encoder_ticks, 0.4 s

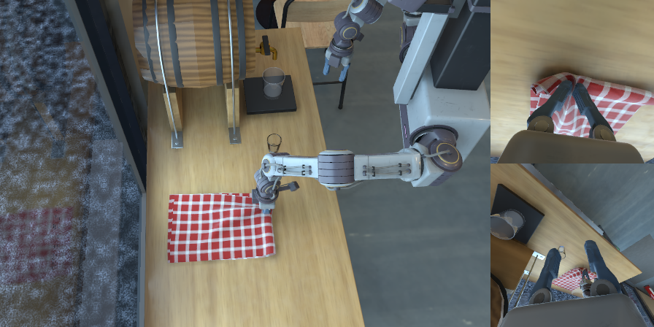R joints 168 24 35 138 30 -37 -53, 269 -150 265, 3 8 -100, -91 42 1, 37. L joints 103 16 33 76 40 -25 -20, 450 211 28, -3 0 -100, -9 100 0, 2. Torso joints 557. Base. Camera 463 888 1391, 4 -52 -85, -100 -8 0
3961,2326,2449,3619,2394,1623,1445,37,3218,2224,2422,2908,2501,1762,1821,2,557,0,0,2048

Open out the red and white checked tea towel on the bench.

3961,2326,2450,3620,2394,1623,1446,37,3257,2257,2476,3156,2533,1842,1949,0,557,0,0,2048
